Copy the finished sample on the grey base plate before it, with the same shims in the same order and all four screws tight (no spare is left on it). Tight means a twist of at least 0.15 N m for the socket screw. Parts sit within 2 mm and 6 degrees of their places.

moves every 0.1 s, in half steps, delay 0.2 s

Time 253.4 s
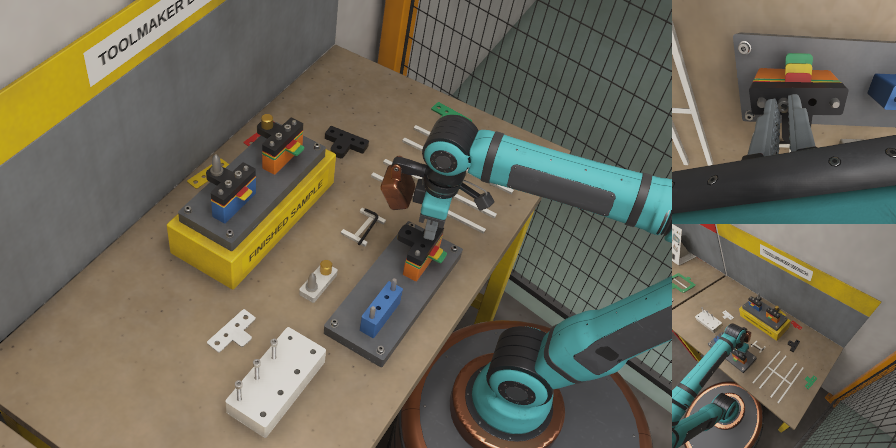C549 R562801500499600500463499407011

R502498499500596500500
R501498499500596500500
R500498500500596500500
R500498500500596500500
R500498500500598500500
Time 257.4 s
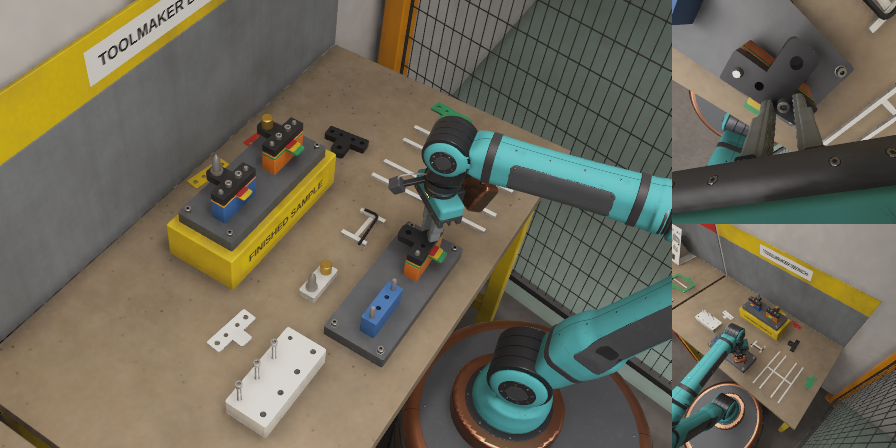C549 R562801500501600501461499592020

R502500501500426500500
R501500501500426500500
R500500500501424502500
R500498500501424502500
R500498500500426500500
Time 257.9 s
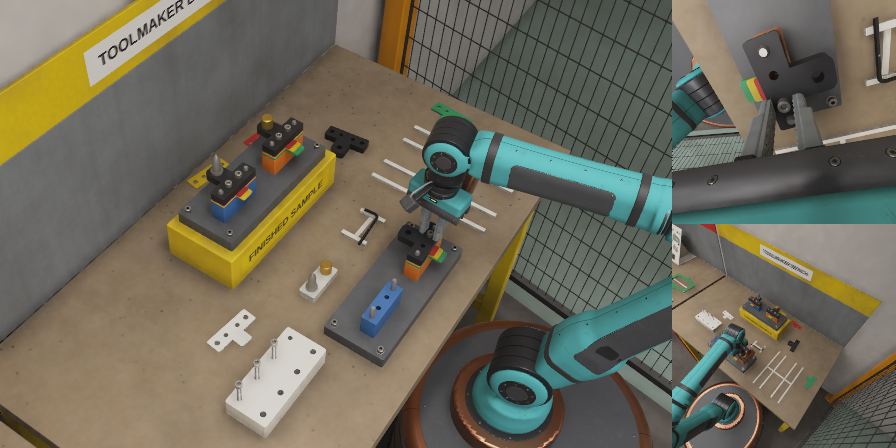C549 R562801500500600501417499556020

R500498500500426500500
R500498498500426500500
R500498498500424500500
R500498500500424500500
R500500500500426500500
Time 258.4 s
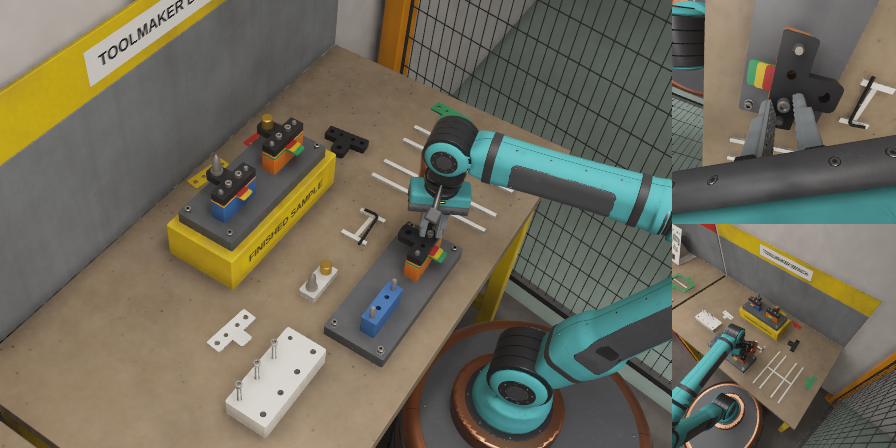C549 R562801500499600501400499501020

R502500500500426502500
R502500501499426502500
R500498500500426500500
R498498499500424500500
R497498500500424500500
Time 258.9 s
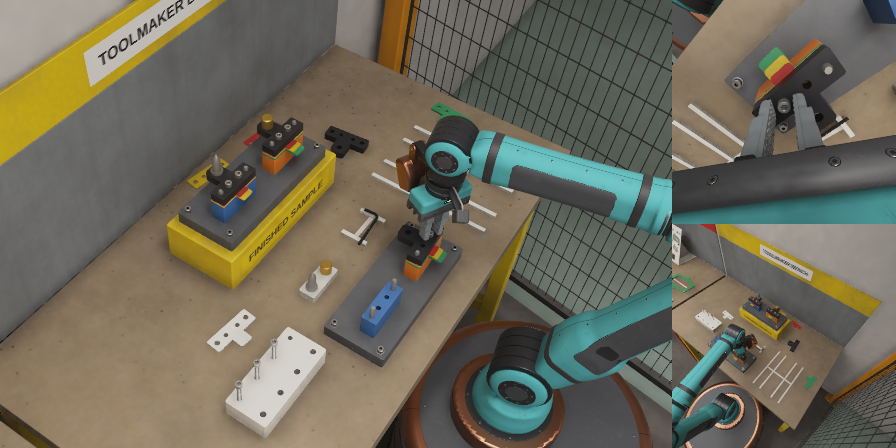C549 R562801500498600500416499446020

R500500500500424500500
R503500498500424500500
R503498498501424502500
R500498500500426500500
R501498502500426500500
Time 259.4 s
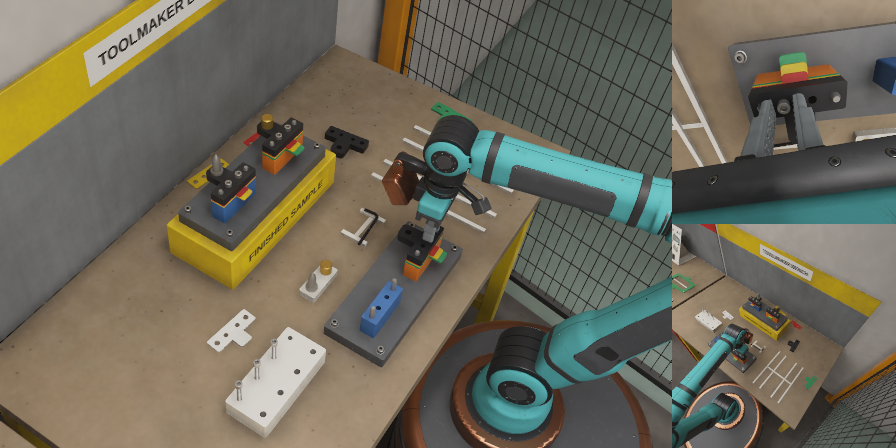C549 R562801500499600499460499409020

R498500502500440500500
R498500500500464500500
hold
hold
hold
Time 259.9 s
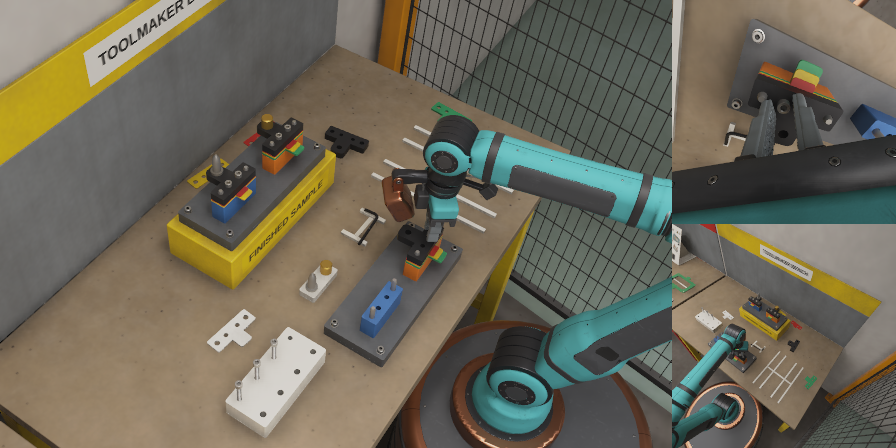C549 R562801500499600499508499400020

hold
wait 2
R500498500500500500494
hold
R500498500500500500494
R500498500500500500495
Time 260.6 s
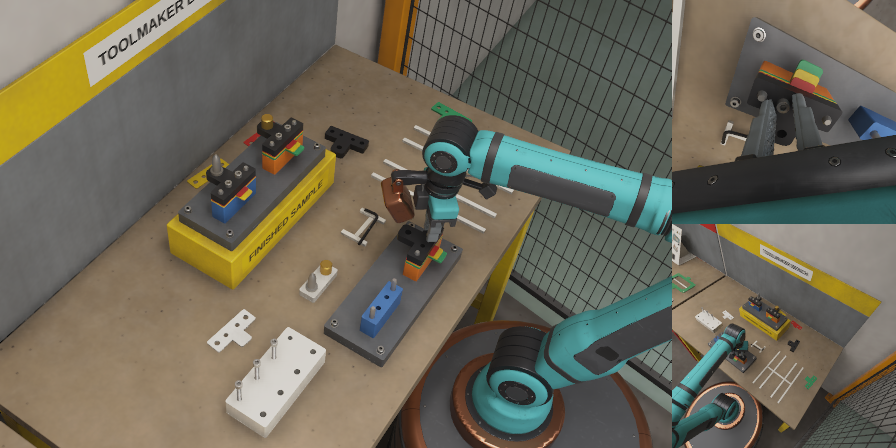C549 R562801500499600499509499400014

hold
R500498498500500502496
hold
hold
hold
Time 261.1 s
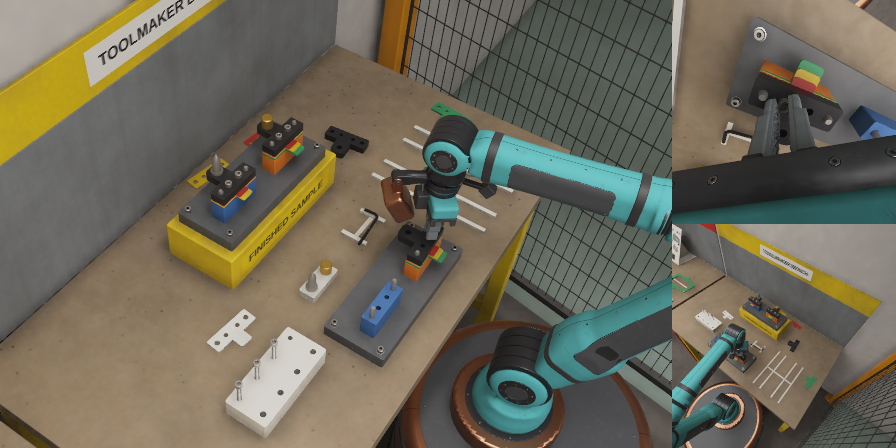C549 R562801500499600499509499400011

R502498500
hold
hold
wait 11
R500498500500518498500
R500498500500550498500
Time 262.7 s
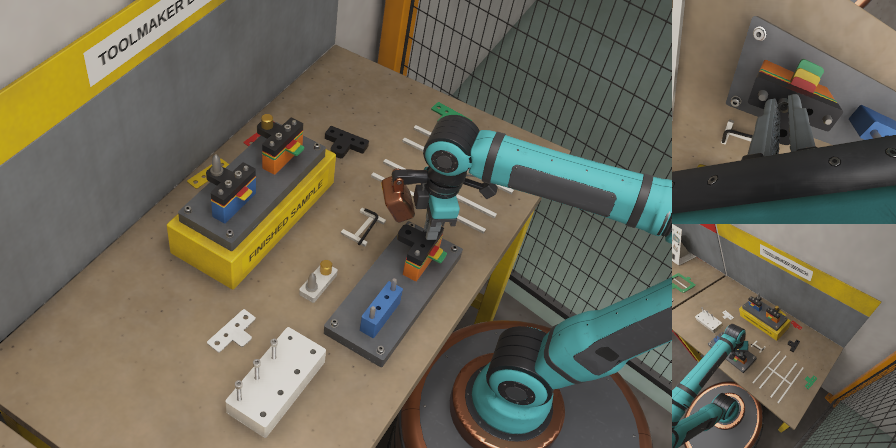C549 R562801500498600499509499400011

R500498500498578500500
R500498500500592500500
R500498500500594500500
R502498499500596500500
R502498499500596500500
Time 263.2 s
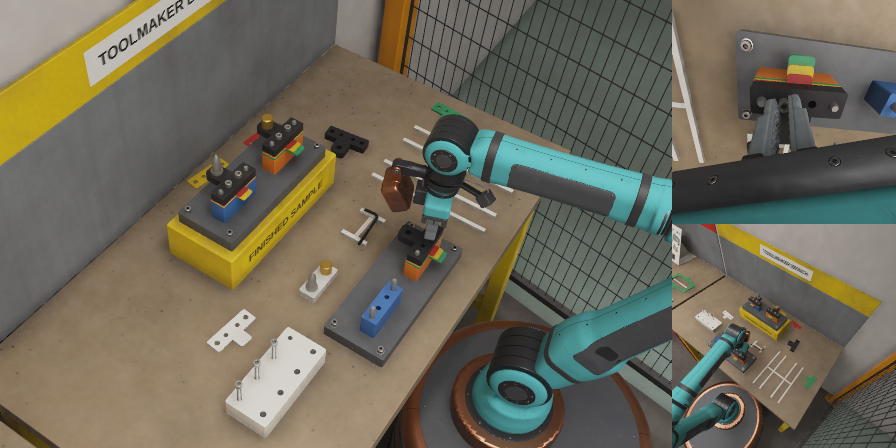C549 R562801500499600499470499405011

R502498499500596500500
R500498500500596500500
R500498500500596500500
R500498500501598498500
R500498500501598498500
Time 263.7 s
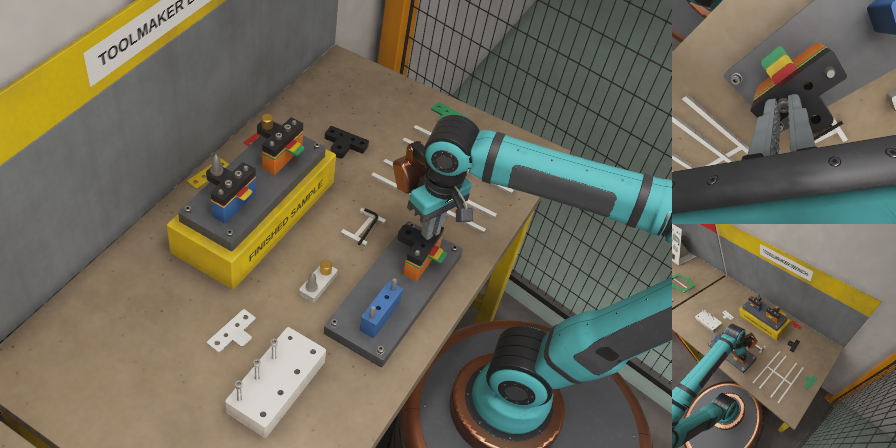C549 R562801500498600500414498450011

R500498500500596500500
R500498500500596500500
R500498500500596500500
R500498500500596500500
R500498500500596500500
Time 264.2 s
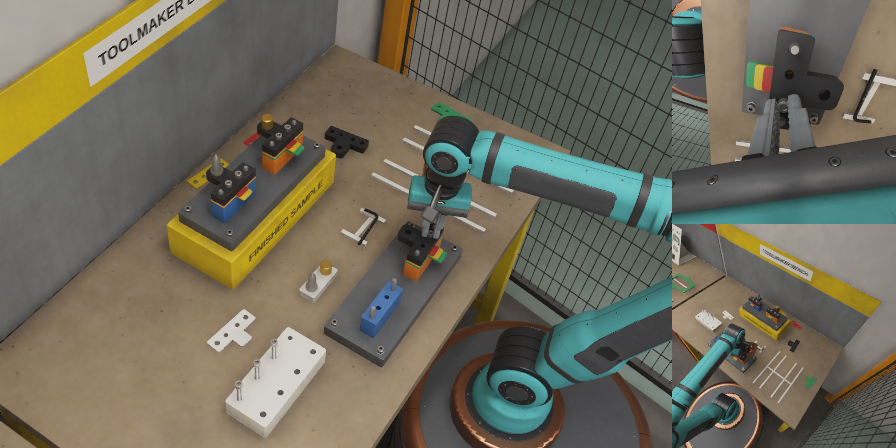C549 R562801500499600501402499522011

R500498500500596500500
R500498500500598500500
R500498500500598500500
R500498500500596500500
R500498500500578500500
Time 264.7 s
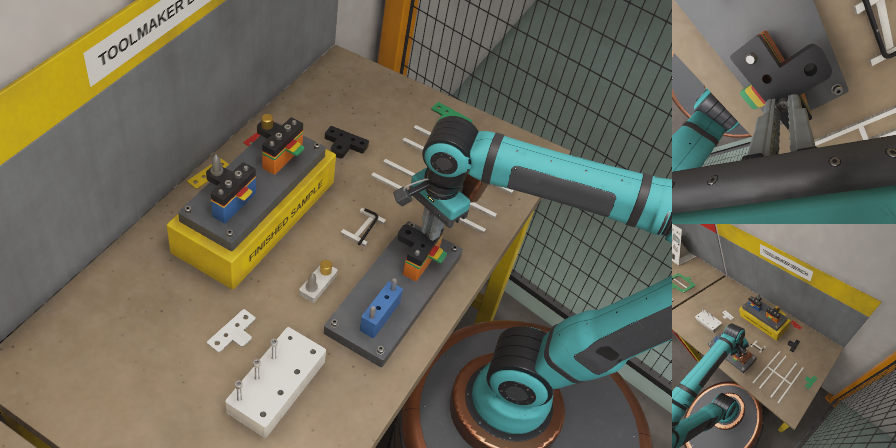C549 R562801500500600502444499583011

R500498500500546500500
hold
hold
hold
R500498500500500500514
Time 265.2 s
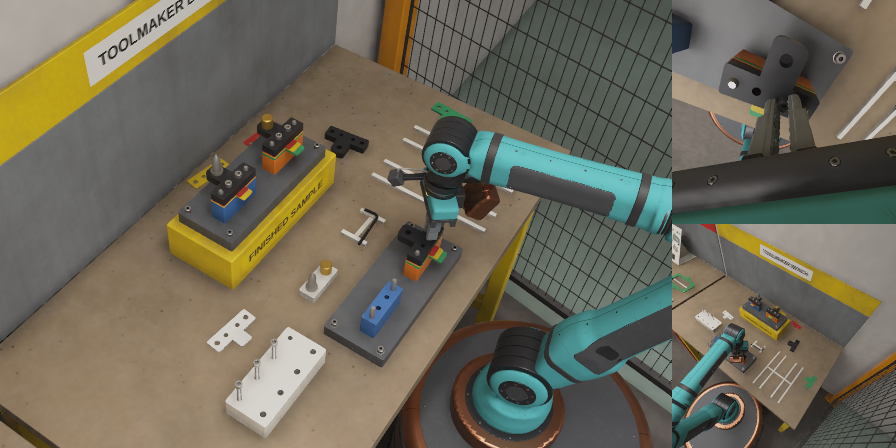C549 R562801500501600501490499600011

R500498500500500500509
hold
hold
hold
hold
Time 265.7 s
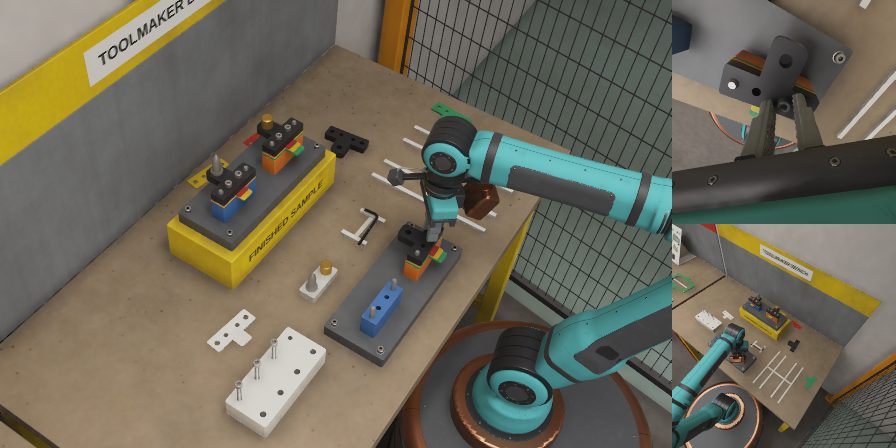C549 R562801500501600501490499600020

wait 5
R500500500500486500500
R500500500500462500500
R500500500500440500500
R502498500500428500500
R502498499500424500500
R501498498500424500500
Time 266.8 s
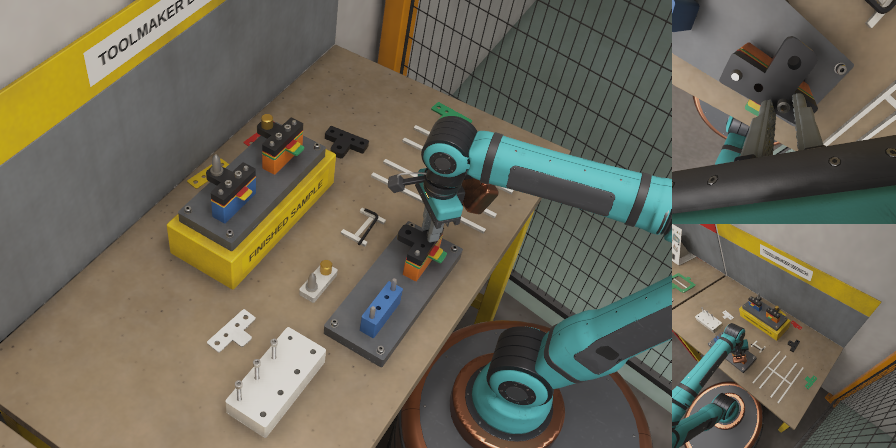C549 R562801500501600501467499594020

R500498500500426500500
R500500500500426500500
R501500501500426500500
R500500500501424502500
R500498500501424502500
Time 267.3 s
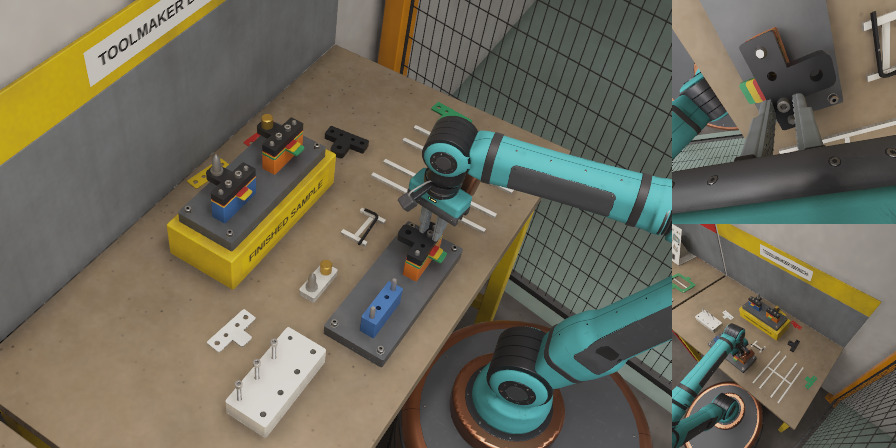C549 R562801500500600501420499560020

R499498498500426500500
R500498500500426500500
R500498500500426500500
R502498500500424500500
R502500498500424500500
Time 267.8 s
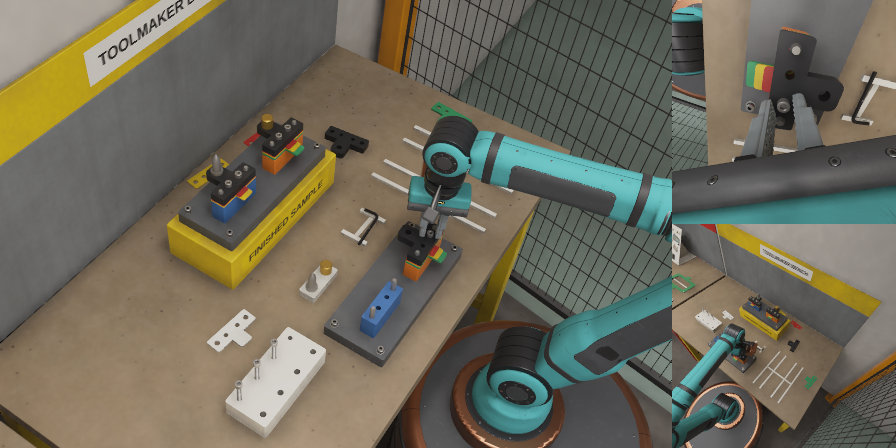C549 R562801500499600501400499506020

R500500500500426500500
R500500500500426502500
R500498500499426502500
R501498498500424500500
R500498500500424500500
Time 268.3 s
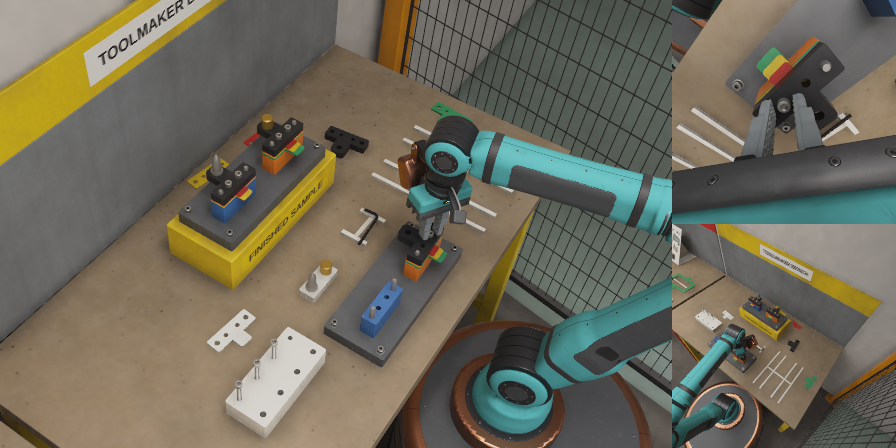C549 R562801500498600500413499451020

R497500503500524500500
hold
hold
hold
R501500498
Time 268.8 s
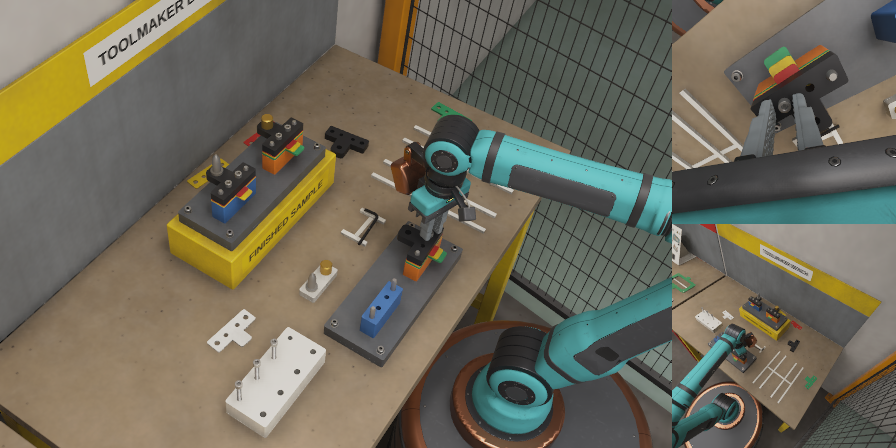C549 R562801500499600500419499442020

R501500498500502500520
R501500498500504500500
R500500500500508500500
R500500500500510500500
R500500500500510500500
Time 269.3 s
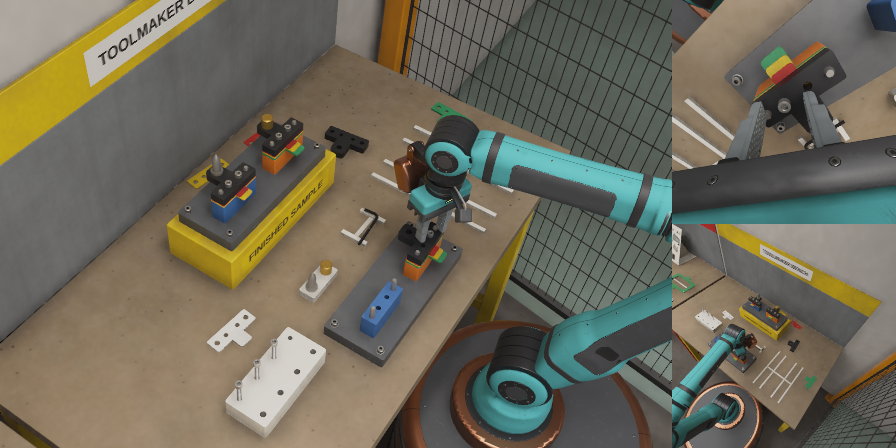C549 R562801500499600500416499446040

R500500500500510500500
R500500500499510502500
R500500500499510502500
R501500498500510500500
R501502498500508500500
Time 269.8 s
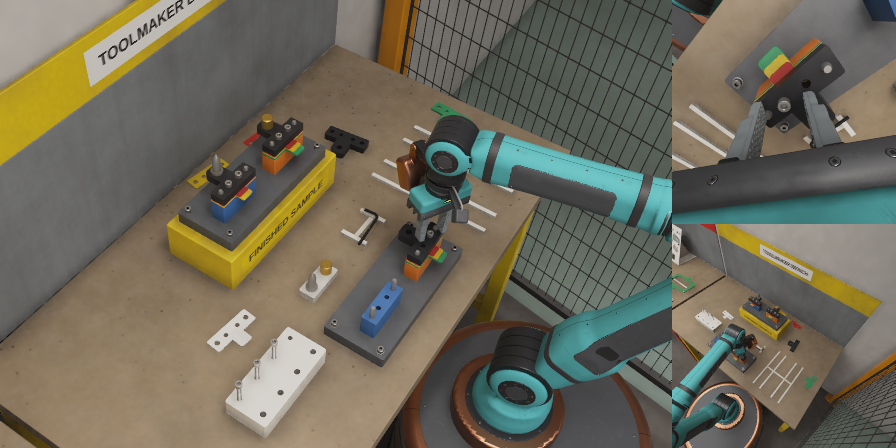C549 R562801500498600500412499453040

hold
hold
hold
R500498500500500500500
hold
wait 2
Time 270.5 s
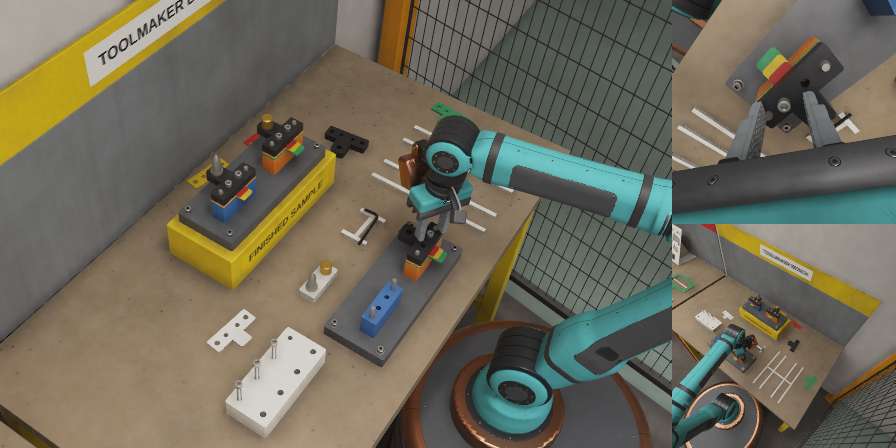C549 R562801500498600501410499456040

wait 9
R501500498500488500500
R501500498500466500500
R501500498500448500500
R500500500500438500500
R500498500500436500500
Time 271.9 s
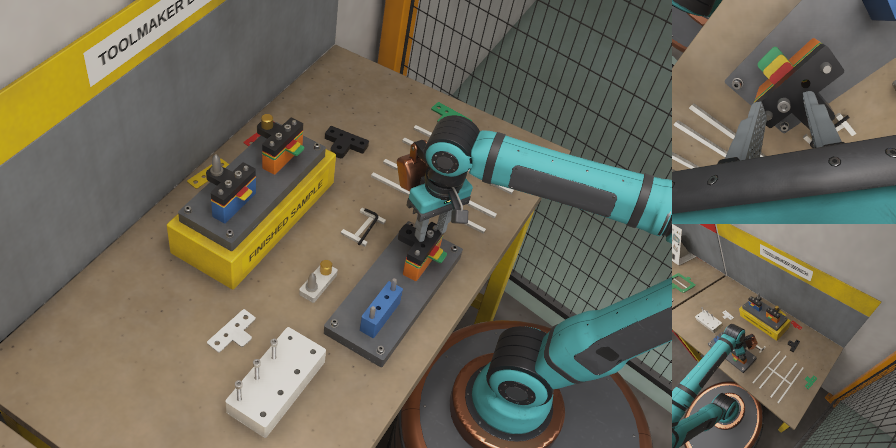C549 R562801500498600501414499450040

R500498500500434500500
R500500500500434500500
R500500500500436500500
R500500500500436500500
R500498500498436501500
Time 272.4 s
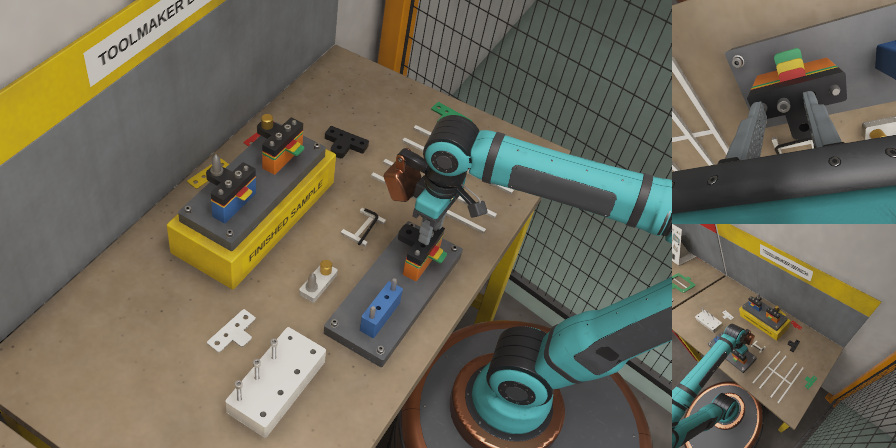C549 R562801500498600500448499415040

R500498500498436501500
R500500500500436500500
R502500500500446500500
hold
hold
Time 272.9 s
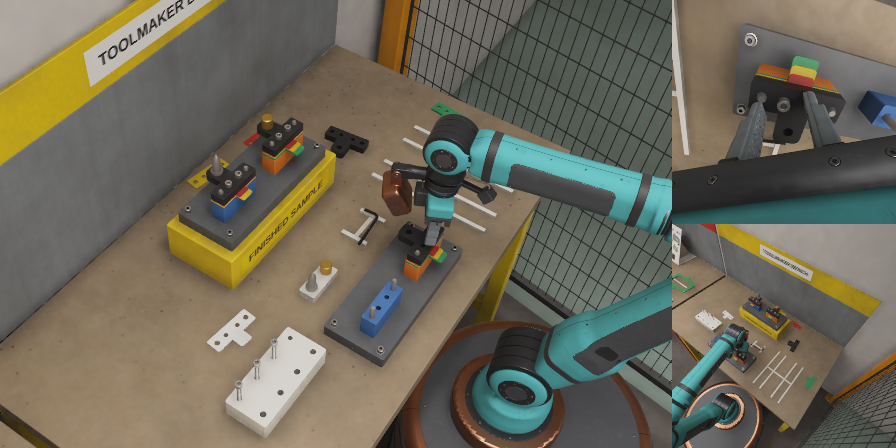C549 R562801500499600499495499400040

R500498500500498500500
hold
R500498500
hold
hold
R500500500500500500494
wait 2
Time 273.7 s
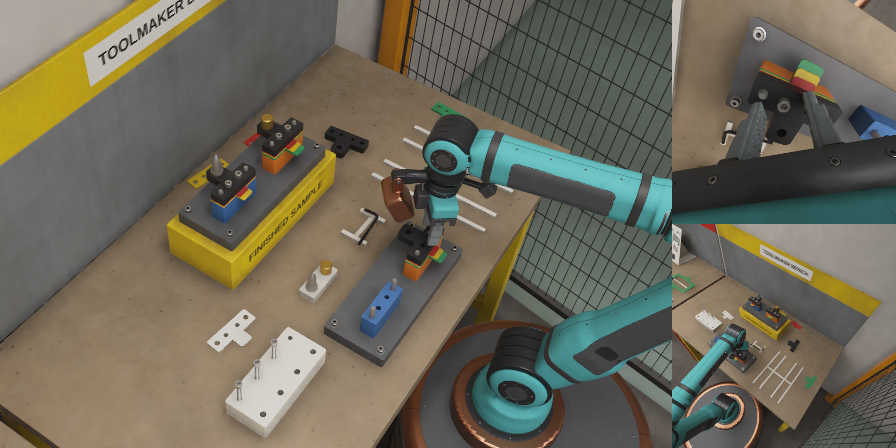C549 R562801500499600498509499400040

R502498500500500500494
hold
R502498500500500500494
R500498500
R500498500500500500494
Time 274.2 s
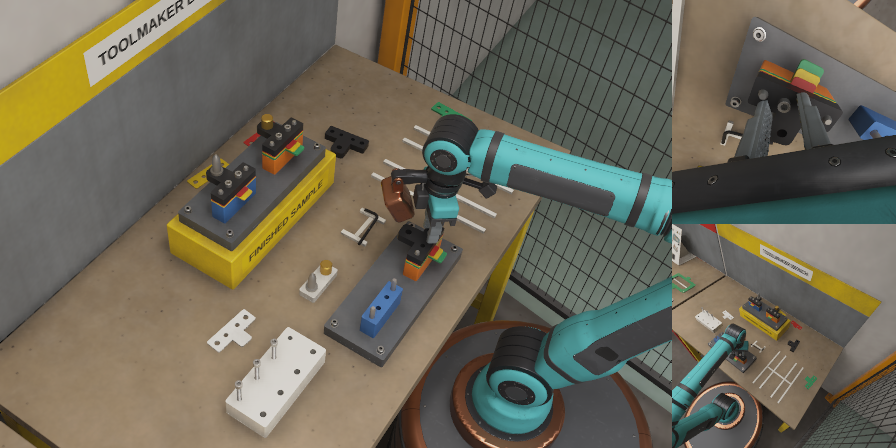C549 R562801500499600498509499400028

hold
R500500500500500500494
hold
R500500500500500500496
hold
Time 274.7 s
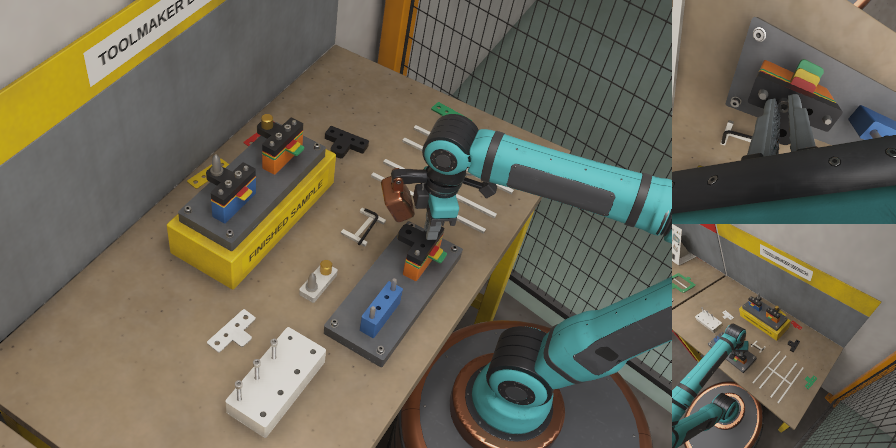C549 R562801500499600498509498400011

hold
hold
hold
hold
R500498500
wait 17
R500498500500516502500
R500498500500544502500
R500498500500568500500
R500498500500580500500
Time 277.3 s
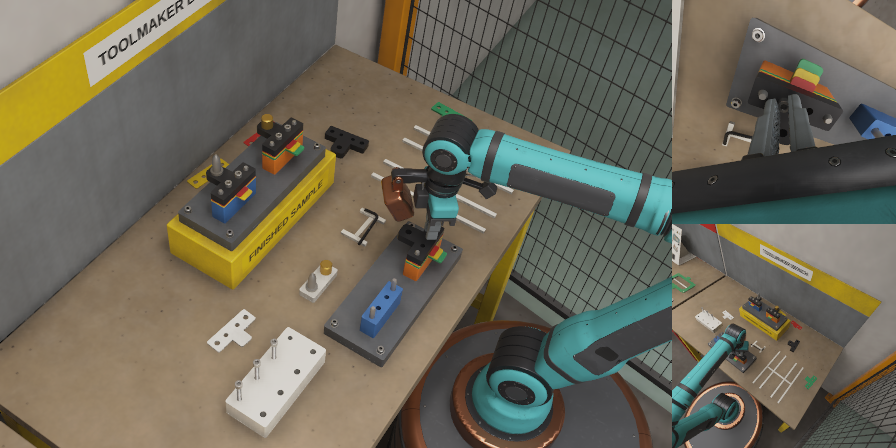C549 R562801500499600498504498400011

R500498500500584500500
R500498500500584500500
R500498500500584500500
R500498500502584499500
R500498500502584499500
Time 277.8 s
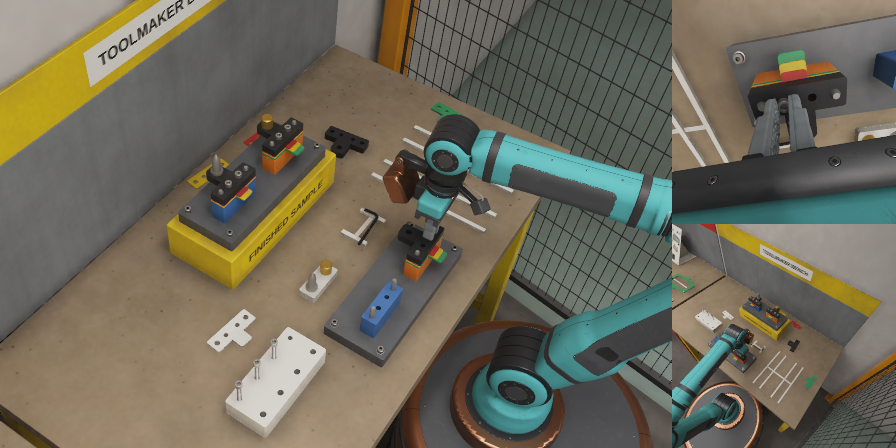C549 R562801500498600499445498416011

R500498500500584500500
R500498500500584500500
R500498500500584500500
R500498500500584500500
R502498501500584500500
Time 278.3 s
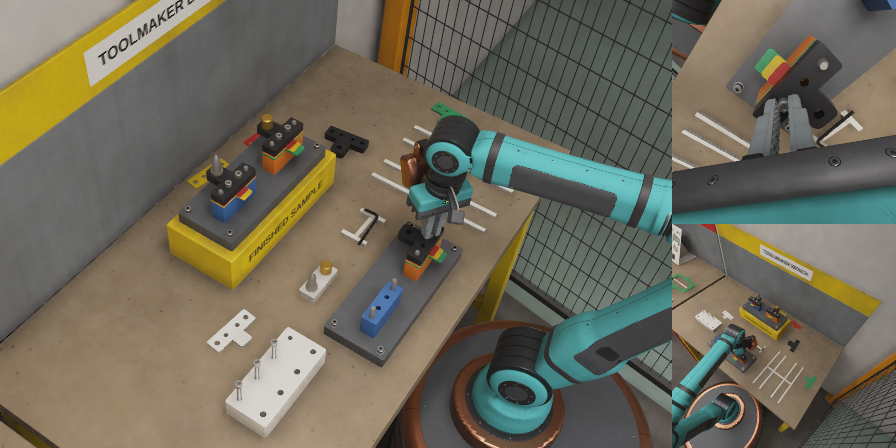C549 R562801500498600501406499467011

R502498500500584500500
R502498500500568500500
R502498500500540500500
hold
hold
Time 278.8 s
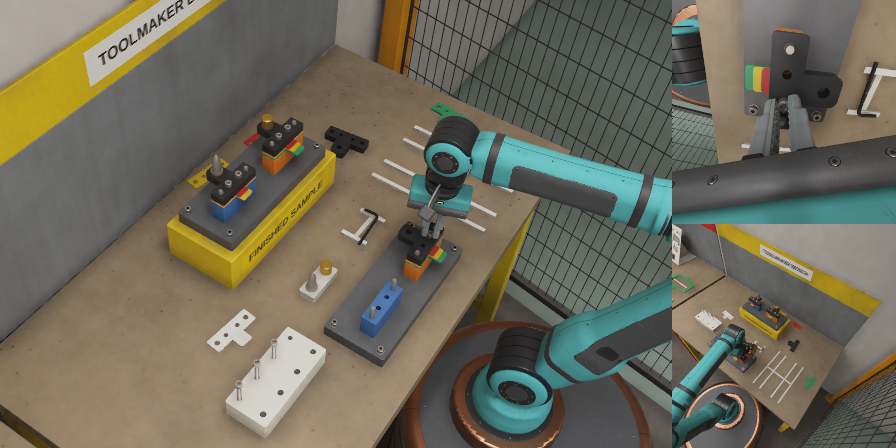C549 R562801500499600501403498526011

hold
R502498499500500500529
hold
hold
hold
hold
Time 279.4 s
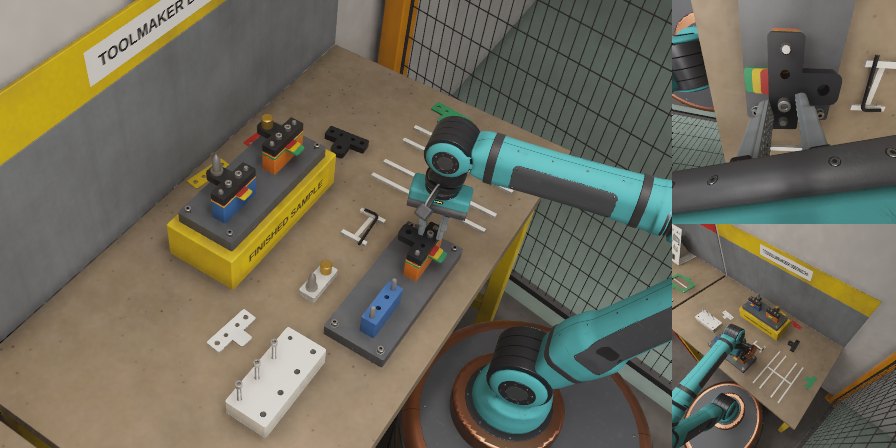C549 R562801500499600501404498529036

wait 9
R498488501500500500487
R496476499
R490460495
R483454486500502500500
R463466469499504498500
